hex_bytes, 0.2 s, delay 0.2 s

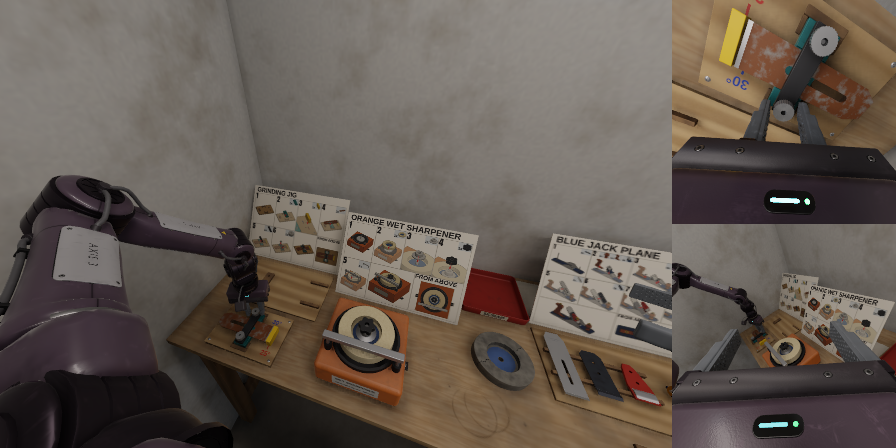R 377 256 175, -67 19 72, 74 24 62, 110. L -259 676 463, 0 100 0, -100 0 -7, 33. Base. Camera 723, 0 58 81, 100 0 0

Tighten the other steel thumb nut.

800800800800800800000800800800800800800FFF800800800
